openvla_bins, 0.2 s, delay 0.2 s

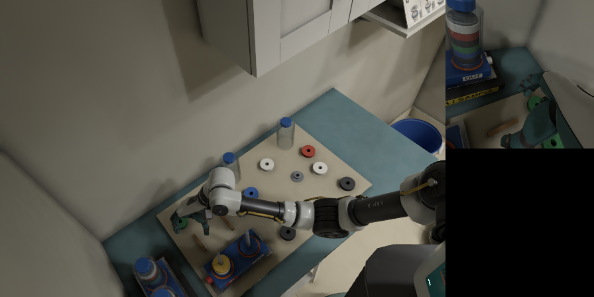R -97 257 1082, 6 82 57, -98 -7 20, 78, tips 15 1 125, 24 93 126, 6 93 125, -10 41 66, -21 40 59. Base. Camera 1965, -12 -59 -80

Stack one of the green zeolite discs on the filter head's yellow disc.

111 121 154 131 143 148 208 128 128 128 128 128 128 128 128 128 128 128 128 128 128 128 128 128 128
